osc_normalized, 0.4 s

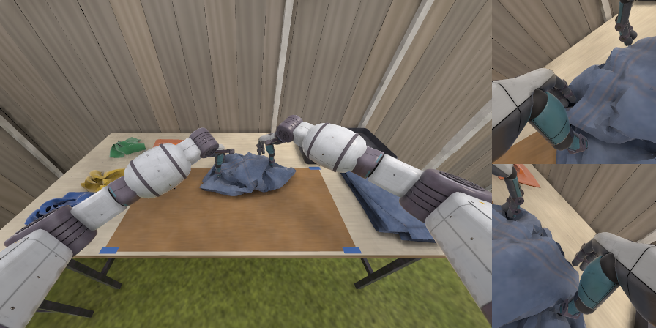R 877 -104 868, 0 0 -100, 90 43 0, 81, tips 21 6 154, 30 106 155, 6 107 154. L 813 129 858, 0 0 -100, -100 0 0, 77, tips 21 -8 154, 30 -106 155, 6 -105 154. Base. Head 0 42. Camera 213 0 1416, 74 0 -67, 0 -100 0

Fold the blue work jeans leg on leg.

[0.000, 0.000, 0.000, 0.000, 0.000, 0.000, -0.16, 0.001, 0.019, 0.000, 0.000, -0.039, 0.000, 0.000, -0.038, 0.000, 0.000, 0.000, 0.000, 0.000, 0.000, 0.000, -0.10, 0.001, -0.016, 0.000, 0.000, 0.037, 0.000, 0.000, 0.037, 0.000, 0.000, 0.000, 0.000, 0.000, 0.000]
